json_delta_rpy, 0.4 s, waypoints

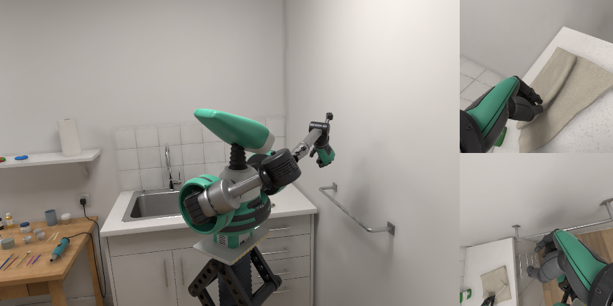R 179 352 1311, -71 45 -54, 70 39 -60, 21, tips 15 22 124, 15 72 125, 6 44 74, -10 40 66, -22 39 60. L -410 523 948, -1 44 -90, -59 -73 -35, 0, tips 15 -39 125, 21 -54 127, 2 -49 126, -13 -47 122, -28 -49 109. Camera 705 -942 1689, -59 77 -24, 80 60 -5

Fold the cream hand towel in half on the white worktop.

{"right": {"position": {"x": 0.4, "y": 0.3, "z": -0.1}, "thumb": {"thumb_x": 0.1, "thumb_y": -0.3, "thumb_z": 0.2}, "index": {"index_x": 0.1, "index_y": 0.2, "index_z": -0.2}, "middle": {"middle_x": -0.1, "middle_y": 0.2, "middle_z": -0.3}, "ring": {"ring_x": -0.1, "ring_y": -0.1, "ring_z": -0.4}, "little": {"little_x": 0.2, "little_y": -0.1, "little_z": 0.0}}, "left": {"position": {"x": -1.7, "y": -2.1, "z": -2.3}, "thumb": {"thumb_x": 6.3, "thumb_y": -42.2, "thumb_z": -24.9}, "index": {"index_x": -2.9, "index_y": 25.9, "index_z": -12.7}, "middle": {"middle_x": 3.2, "middle_y": 13.5, "middle_z": -8.0}, "ring": {"ring_x": 0.0, "ring_y": -0.7, "ring_z": 0.0}, "little": {"little_x": 0.2, "little_y": -0.7, "little_z": 0.0}}}
